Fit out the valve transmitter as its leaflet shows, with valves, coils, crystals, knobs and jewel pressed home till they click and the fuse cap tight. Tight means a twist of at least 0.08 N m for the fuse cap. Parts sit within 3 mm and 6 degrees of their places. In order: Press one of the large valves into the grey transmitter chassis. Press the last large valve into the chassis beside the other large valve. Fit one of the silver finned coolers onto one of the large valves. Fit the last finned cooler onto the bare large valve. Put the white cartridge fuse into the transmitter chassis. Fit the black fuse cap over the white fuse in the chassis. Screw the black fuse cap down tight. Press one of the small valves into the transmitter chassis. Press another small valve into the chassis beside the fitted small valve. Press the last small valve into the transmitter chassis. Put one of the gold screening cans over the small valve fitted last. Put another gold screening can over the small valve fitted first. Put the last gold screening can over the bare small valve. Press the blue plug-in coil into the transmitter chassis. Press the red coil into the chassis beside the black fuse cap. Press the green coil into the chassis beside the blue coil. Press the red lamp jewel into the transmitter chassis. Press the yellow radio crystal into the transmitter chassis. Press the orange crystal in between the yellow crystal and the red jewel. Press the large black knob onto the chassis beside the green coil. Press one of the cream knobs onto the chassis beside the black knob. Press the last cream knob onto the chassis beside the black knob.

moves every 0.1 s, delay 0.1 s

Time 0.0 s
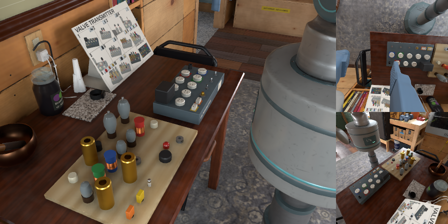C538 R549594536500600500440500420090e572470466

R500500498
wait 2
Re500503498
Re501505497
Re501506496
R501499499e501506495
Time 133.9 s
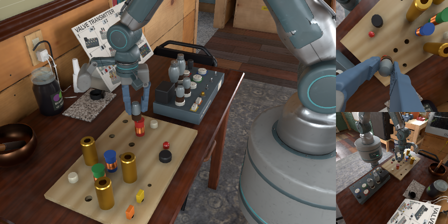C538 R477642444499600500402499482030e539508420

R538488556
R539490555
R540490555
R540489555
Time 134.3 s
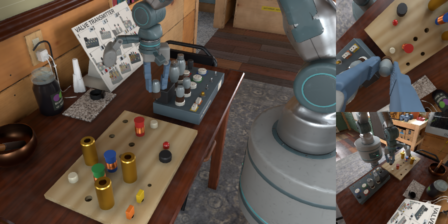C538 R493636466499600500402499482030e549505429

R539489556
R539487558
R540487559
R541495557
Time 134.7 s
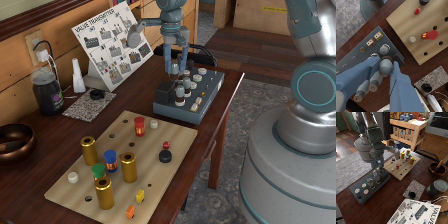C538 R509630489499600500402499482030e558504437

R540508551
R529530537
R517546523
R507550511
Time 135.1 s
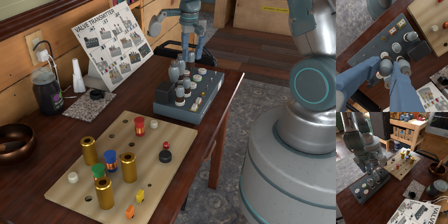C538 R523636508499600499402499482030e560511450

R502541504
R500524500
hold
hold
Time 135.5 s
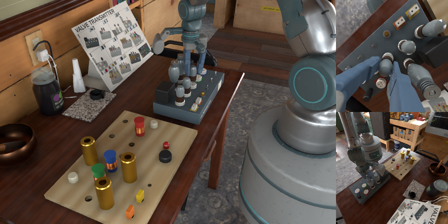C538 R524650510500600500402500482030e557516455

hold
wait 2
R500501498
R499500497
hold
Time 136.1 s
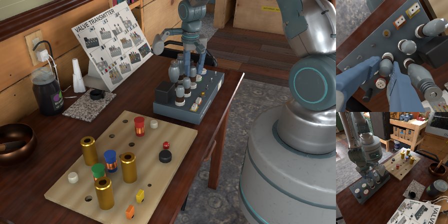C538 R524650510500600500402500482030e557516455

hold
hold
R501502499
R502504499
R502506499
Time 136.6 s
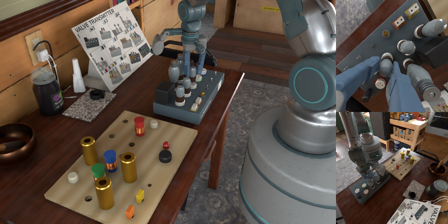C538 R523651509500600500402500482030e557516455

R501508499
R500511499
R500512499
R500508499
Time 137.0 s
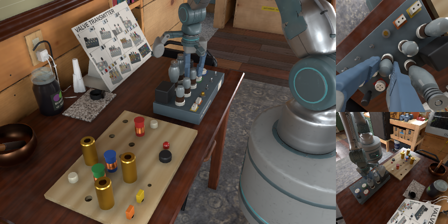C538 R524654509500600500402500482030e556518457

hold
R500505499
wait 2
R500504499
R499502500500500501514
R499502500500500501507
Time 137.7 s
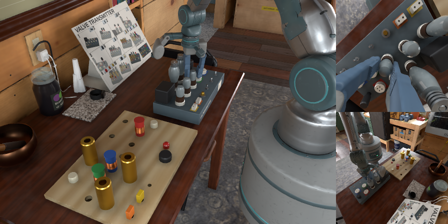C538 R524654509500600500402500482030e556518457

hold
hold
hold
hold
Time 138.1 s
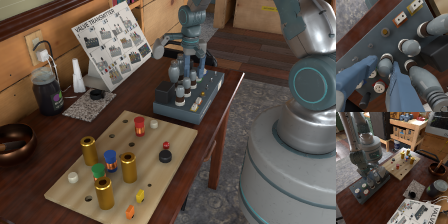C538 R523655510499600500402499482037e556519457

R500498498
R500485498
R499470497
R498454496
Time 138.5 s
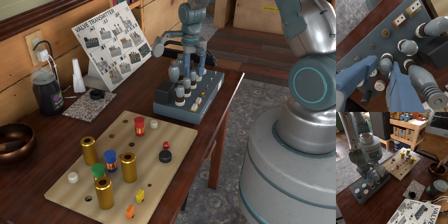C538 R523649510499600500402499482037e558515454

R495447492
R484454479
R470470463500500500513
R459491451
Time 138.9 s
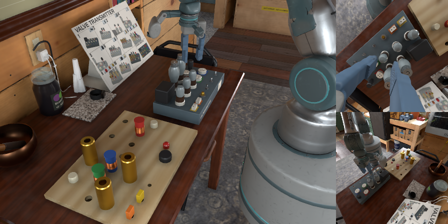C538 R517631502499600501402499482037e560506442

R456504447
R456510448
R457509448
R456509447
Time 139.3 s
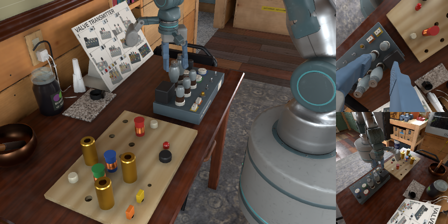C538 R499632481500600501402500482050e552505433

R456511445
R455513446
R455514447
R455514446
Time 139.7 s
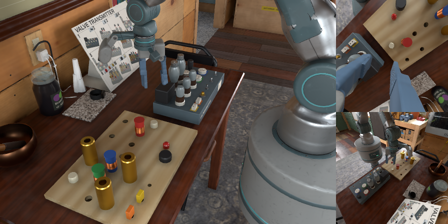C538 R480637459500600501402500482050e541508425

R455513444
R454512445
R454511447499499500500
R454512450
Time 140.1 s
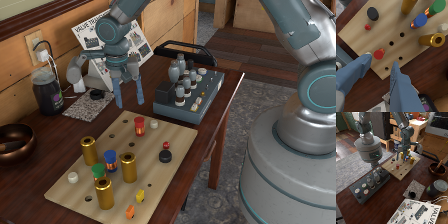C538 R461641437500600501402501481050e529514416

R455513452499500501500
R456513453
R458512456
R466514464
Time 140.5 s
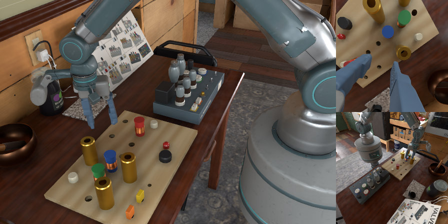C538 R442646418500600501402501482050e517524407

R477516474
R489511486
hold
hold
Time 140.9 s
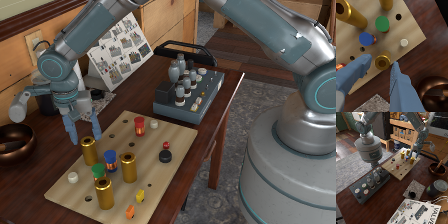C538 R436650411500600501402500481050e512530403

hold
hold
hold
R502501501
hold
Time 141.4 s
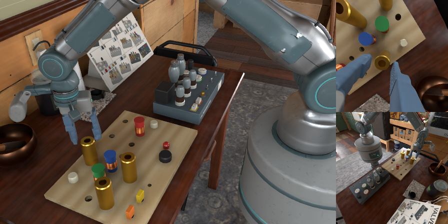C538 R436650411500600500402500481050e513530403

R502500501
R502500501
hold
hold
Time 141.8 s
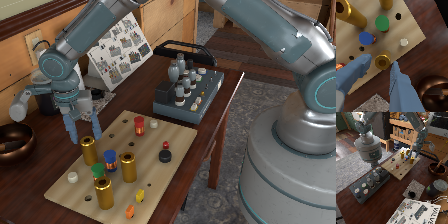C538 R436650411500600500402500481050e513529404

R502509501
R502518501
R502521501
R501516500500500500500
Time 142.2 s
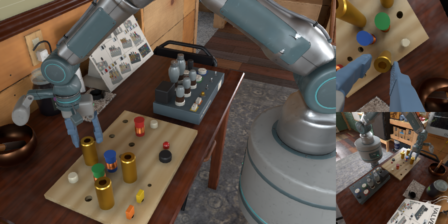C538 R436656412500600500402500481050e511532404

R503510500
R504505501
hold
hold
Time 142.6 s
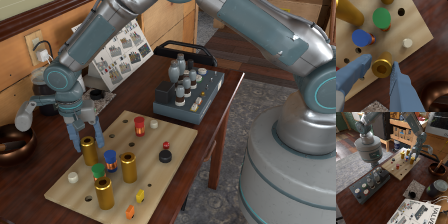C538 R437658412500600500402500481050e510533404

hold
R501500500500500500460
R502500500500500500460
R502500500500500500460
R501500500500500500490
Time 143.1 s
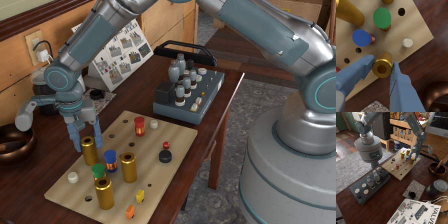C538 R437658412500600500402500481041e510533404

R501500500500500500490
R501500500500500500490
R502498500
R502495500
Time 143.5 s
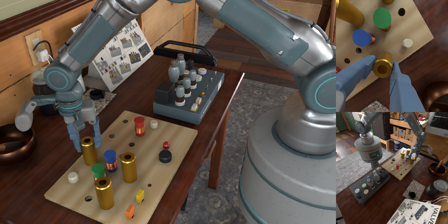C538 R437658412500600500402500481040e510533404

R502492501
R502488501
R501489500
hold
